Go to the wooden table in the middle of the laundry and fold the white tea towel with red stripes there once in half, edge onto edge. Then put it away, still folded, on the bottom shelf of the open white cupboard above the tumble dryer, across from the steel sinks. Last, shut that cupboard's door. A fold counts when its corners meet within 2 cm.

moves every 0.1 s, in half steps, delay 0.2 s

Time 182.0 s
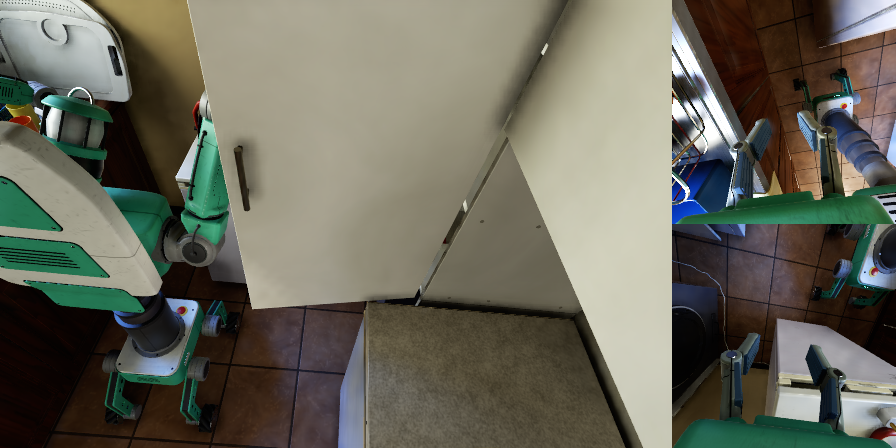C549 R476733482495599489401496510059e448617441 L291711503500600500600500493036e260612438

R348462519507498500500e467480465
R361464506505498499500e469482466
R377468494505498499500e472486468
R397472487504498498500e476488473
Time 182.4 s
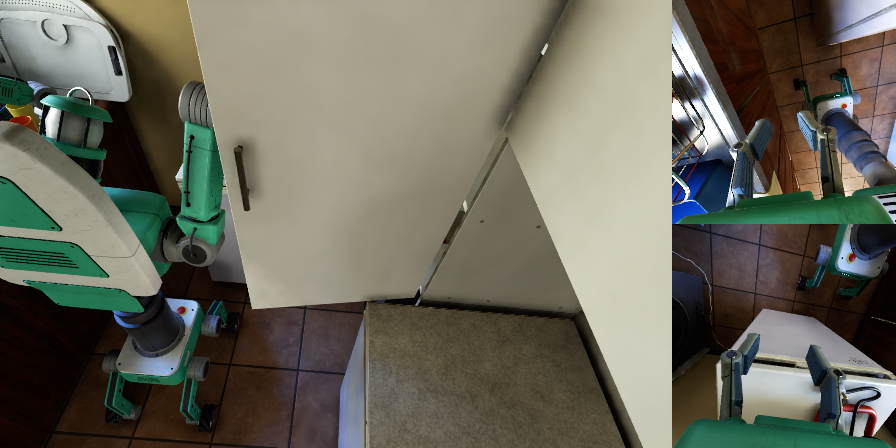C549 R445725489496600493400497509059e439612433 L291711503500600500600500493036e260612438

R417478485505498496500e481490477
R437484485504498498500e487494483
R459490488503498499500e494498490
R480494491
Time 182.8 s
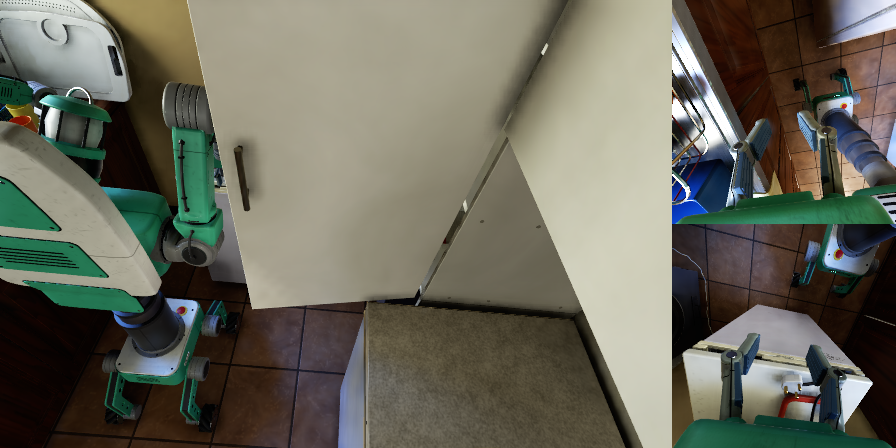C549 R424721486500600496400500507059e433609427 L291711503500600500600500493036e260612438

hold
hold
hold
hold
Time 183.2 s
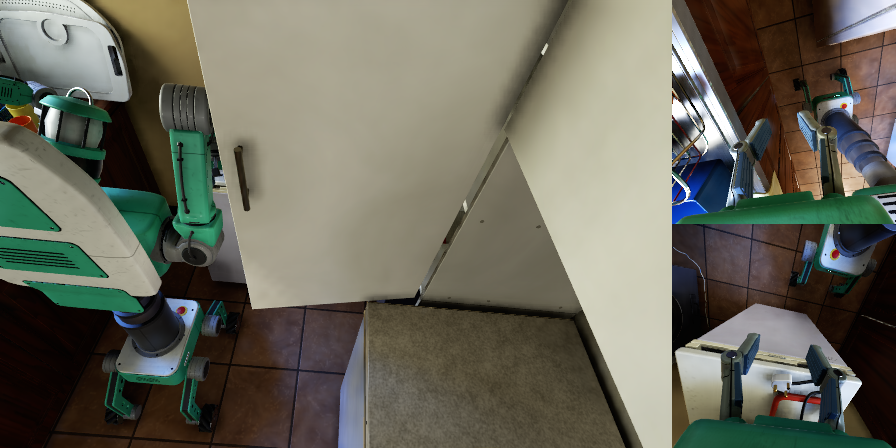C549 R420720485500600497400500506059e431608425 L291711503500600500600500493036e260612438

hold
R503498499
hold
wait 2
B499501500
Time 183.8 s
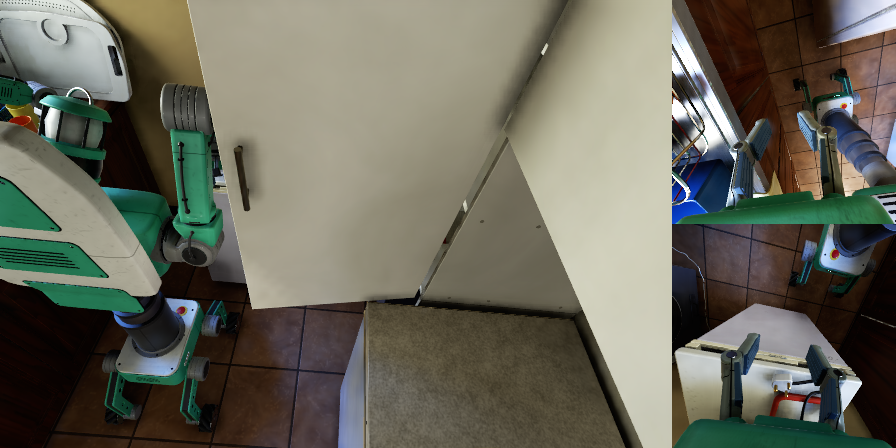C549 R421720485500600497400500506059e432608425 L291711503500600500600500493036e260612438

B494501500
B486500500
B477500500
B469500500
B461500500
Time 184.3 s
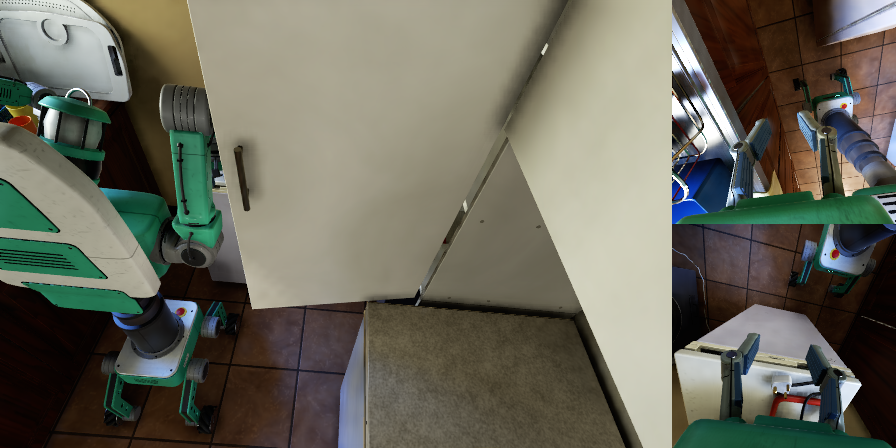C549 R420720483500600496400500506059e432608423 L291711502500600499600500493036e260612435

B454500500
R502498497 B448500499
B442500499
B437500500
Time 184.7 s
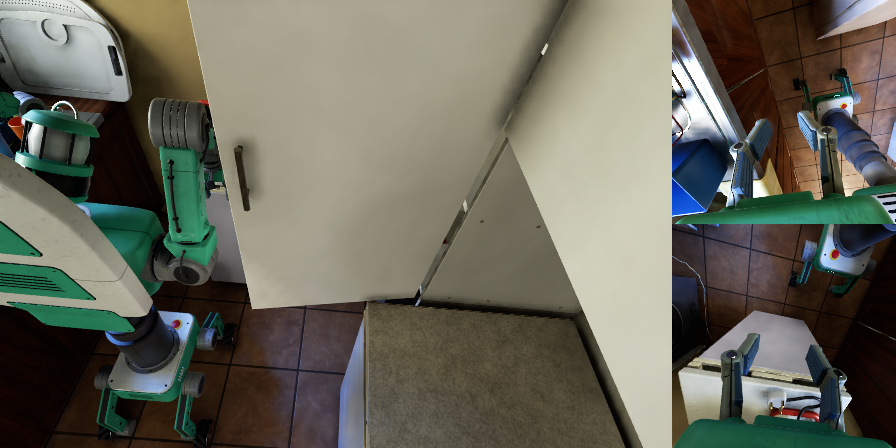C549 R419720468500600496400500506059e431608407 L290711486500600500600500493036e259612420

B432500500
B429500499
B427501499
B425501500
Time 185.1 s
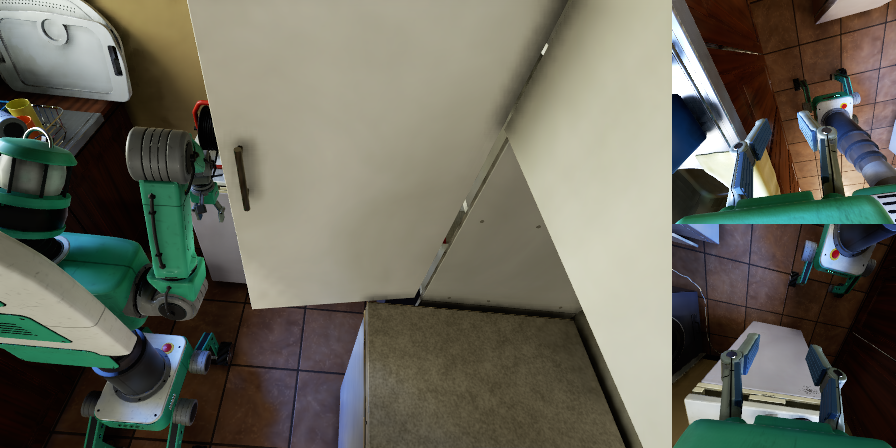C549 R418720442500600496400500507059e429608382 L288711461500600500600500493036e257612395

B425500500
B425500499
B426500499
B428500500
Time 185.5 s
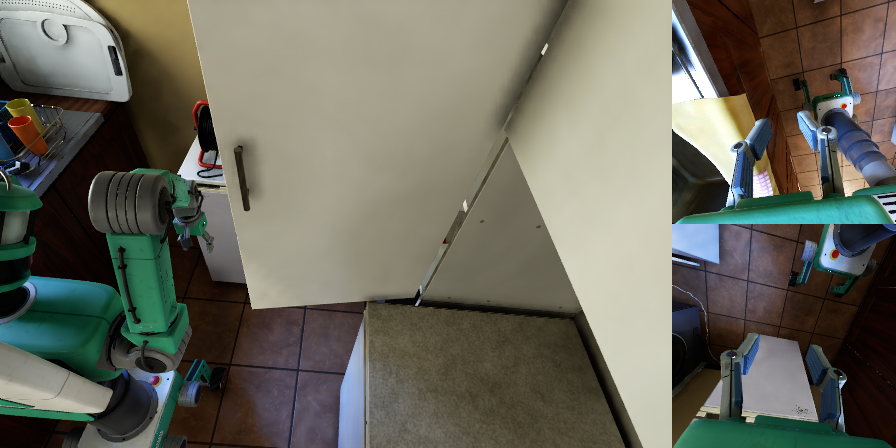C549 R416720411500600497400500507059e427608351 L286711430500600500600500493036e255612364

B432500500
B437500500
B441500499
B447500499
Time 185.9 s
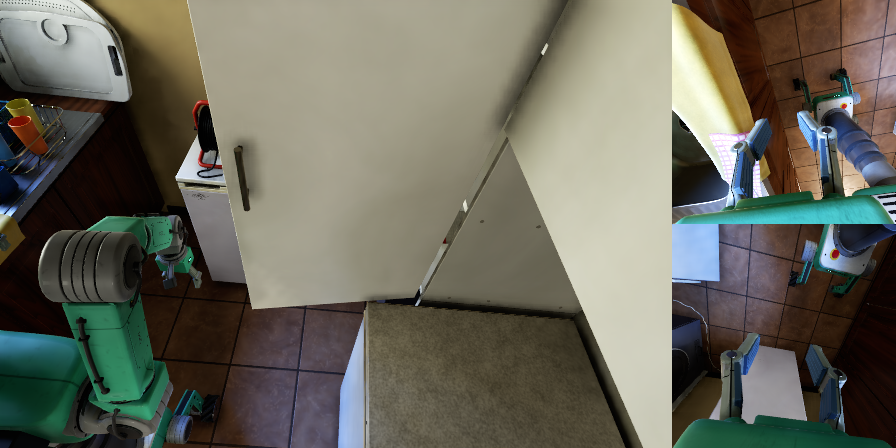C549 R414720381500600497400500507059e425608321 L284711400500600500600500493036e253612335

B453500500
B460500500
B467500500
B475500500
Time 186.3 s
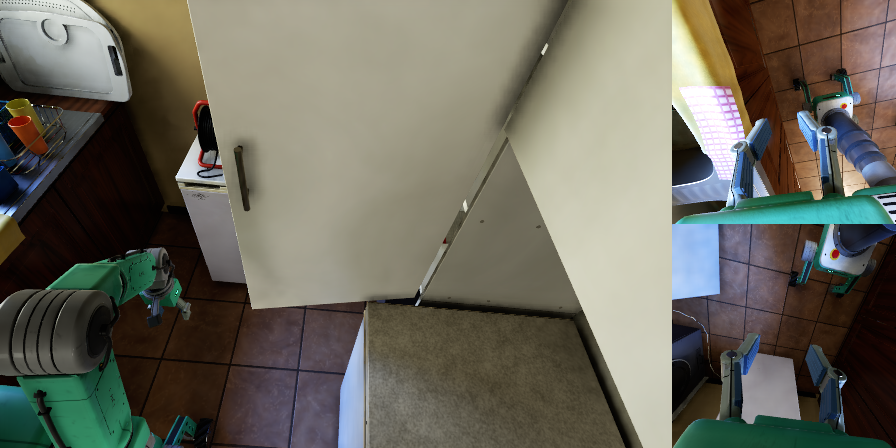C549 R412720359500600497400500507059e423608299 L282711378500600500600500493036e251612313

L500498500 B483500500
hold
B498496500
B499487500
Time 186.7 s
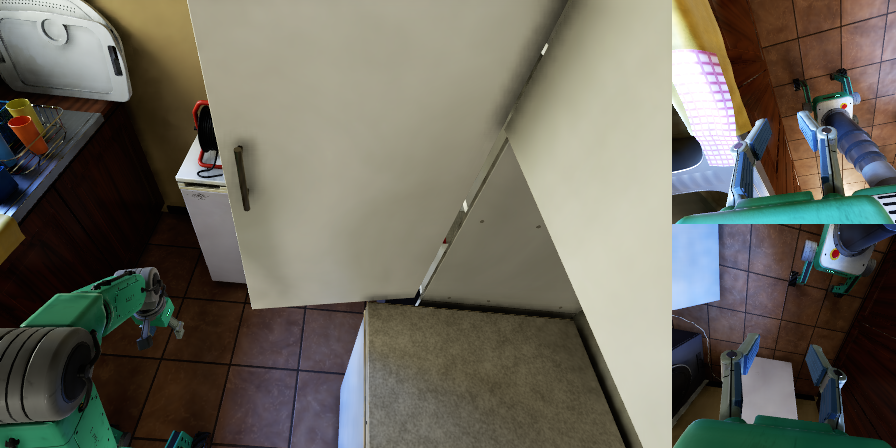C549 R411720348500600497400500507059e422608288 L282711367500600500600500492036e250612302

B498474500
B498462500
B497451499
B496443499
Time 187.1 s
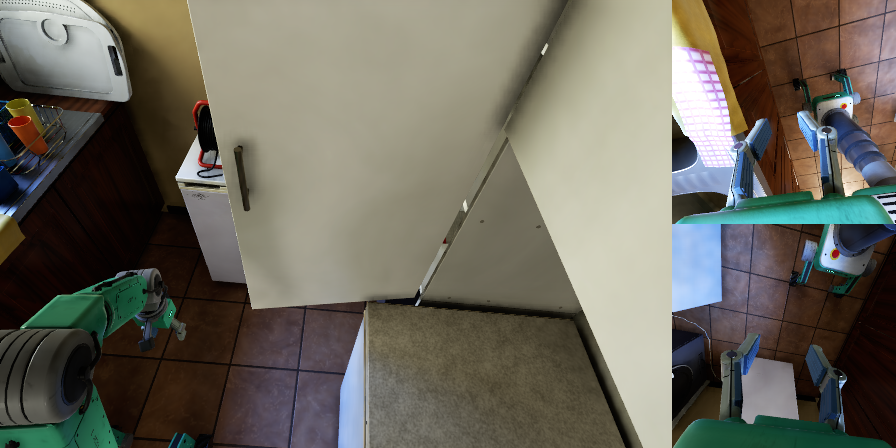C549 R414720347501600496400501507059e427609286 L284712366501600500600499493036e255612300

B495437500
B495433500
B495433499
B495434499
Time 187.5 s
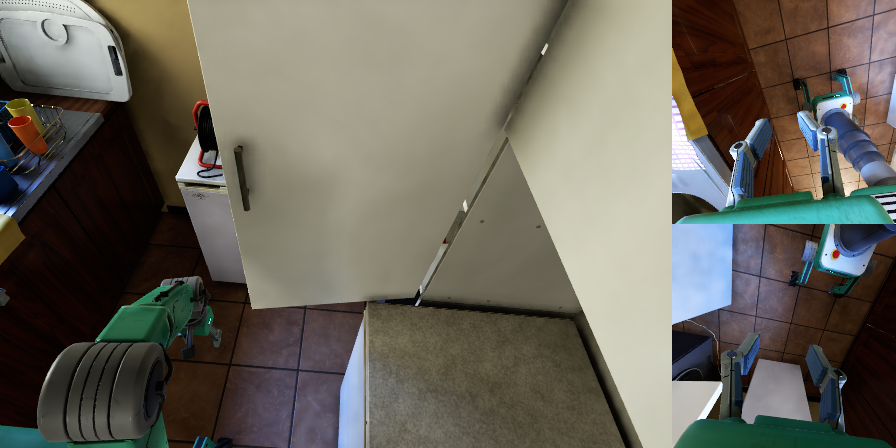C549 R439720343500600497400500507059e451609283 L309711362500600500600500492036e279611297

B496438499
B496444500
B497453500
B497463500
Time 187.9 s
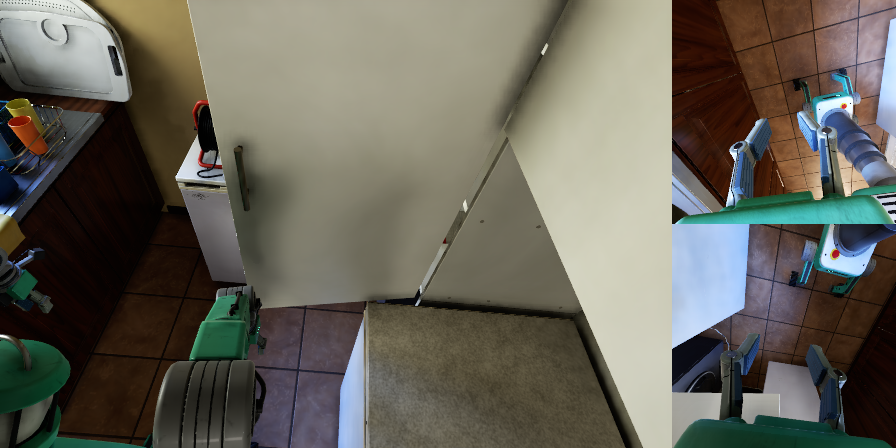C549 R467720339500600497400500507059e477608279 L337711358500600500600500492036e305612293

B498475499
B499487499
hold
hold
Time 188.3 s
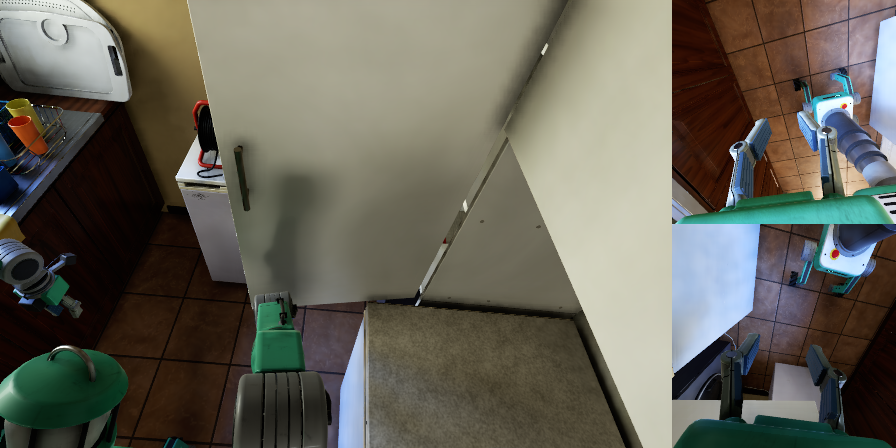C549 R483720337499600497400499508059e492608276 L354711356499600500600500492036e320612291

hold
hold
hold
hold
